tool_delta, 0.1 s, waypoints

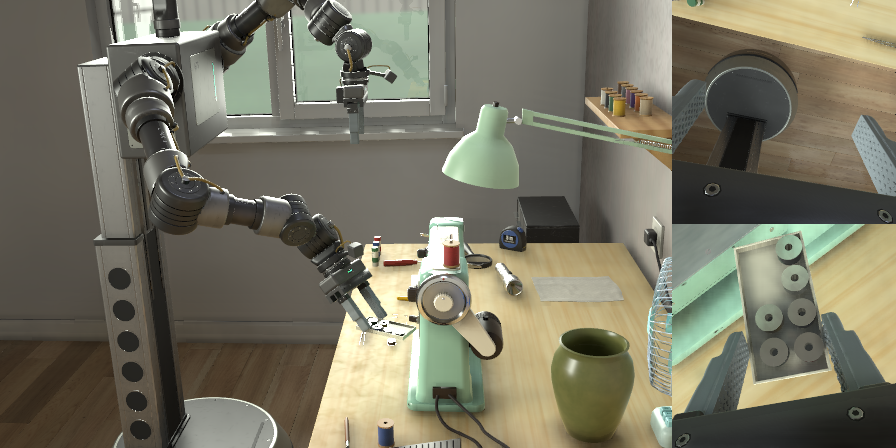R 41 688 1512, 53 77 -35, -55 -1 -84, 55. L 33 379 1903, 0 100 0, -13 0 -99, 110. Camera 791, -1 30 95, 100 5 0

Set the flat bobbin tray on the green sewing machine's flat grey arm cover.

R525485511520500477489 L500500500
